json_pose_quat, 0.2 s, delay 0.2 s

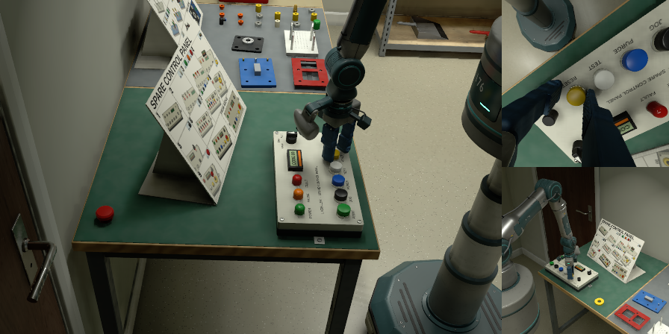R 531 26 61, 0 0 -100, 83 56 0, 39. Base. Camera 871 1071 911, -10 -76 -64, -99 10 4
{"arm": {"position": [0.531, 0.026, 0.061], "rotation": [0.000, 0.471, 0.882, 0.000], "gripper": 0.039}, "base": [0.000, 0.000, 0.000]}

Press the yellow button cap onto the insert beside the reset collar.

{"arm": {"position": [0.532, 0.027, 0.065], "rotation": [-0.001, 0.471, 0.882, 0.000]}}
